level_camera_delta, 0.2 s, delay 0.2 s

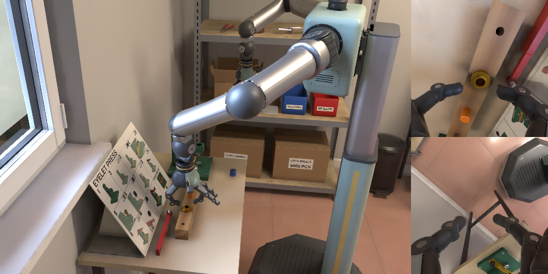R 193 741 1827, 0 100 0, 68 0 -74, 39, tips 0 -29 145, 23 102 129, 0 27 147, -23 102 129. L -51 877 1164, 4 100 0, -99 3 -14, 43, tips 0 31 129, 23 -103 129, 0 -29 131, -23 -102 129. Base. Camera 944, 1 47 88, 100 -1 0

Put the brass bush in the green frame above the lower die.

R500500500500500500499t500500500i500500500m500500500r500500500 L500522500500500500501t500500500i500500500m500500500r500500500 B500500500
